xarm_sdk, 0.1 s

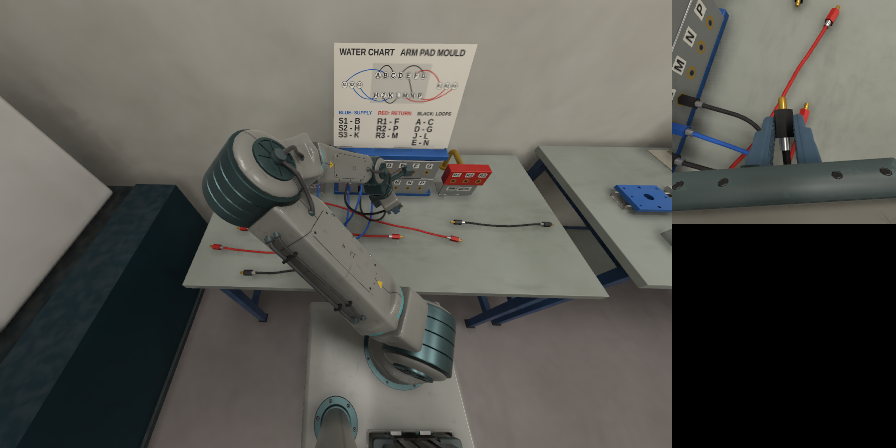R 469 -45 957, 16 -49 -86, -95 -32 0, 19. Base. Head 0 55. Camera -5 150 1538, 57 0 -82, 0 -100 0
arm.set_servo_cartesian([468.7, -44.8, 957.0, 179.9, -31.1, -71.4])
arm.set_gripper_position(143)
base.move(0.0, 0.0, 0.0)
head.move(-0.1, 55.1)

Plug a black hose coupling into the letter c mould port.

arm.set_servo_cartesian([482.7, -43.8, 959.7, 180.5, -32.4, -62.2])
arm.set_gripper_position(2)
base.move(-0.2, 0.0, 0.0)
head.move(-0.1, 55.0)
